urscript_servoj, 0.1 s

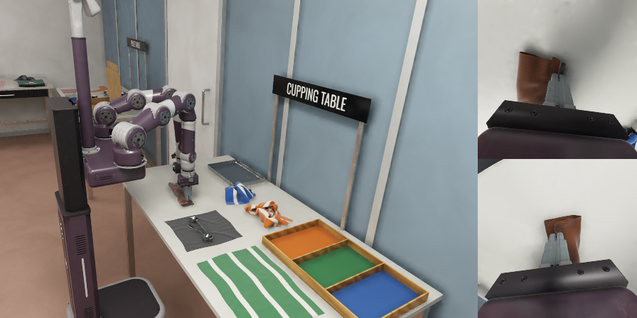R joints -22 66 -1 114 -4 0 -59, 377 -61 31, 0 0 -100, -100 9 0, 2. L joints -11 66 5 103 -1 6 -81, 427 117 24, 0 0 -100, 100 -6 0, 2. Torso joints 805. Base. Camera -324 -1560 885, 52 78 -36, 84 -53 6
servoj([-0.3844, 1.1585, -0.0116, 1.9956, -0.0706, -0.0070, -1.0235]) # right
rq_move(249) # right
servoj([-0.1962, 1.1509, 0.0816, 1.7956, -0.0218, 0.1085, -1.4158]) # left
rq_move(250) # left
set_torso([0.805])
set_base([0.000, 0.000, 0.0000])

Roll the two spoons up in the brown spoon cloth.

servoj([-0.3843, 1.1586, -0.0092, 1.9918, -0.0675, -0.0055, -1.0265]) # right
rq_move(255) # right
servoj([-0.1957, 1.1517, 0.0817, 1.7931, -0.0195, 0.1104, -1.4187]) # left
rq_move(255) # left
set_base([0.000, 0.000, -0.0001])
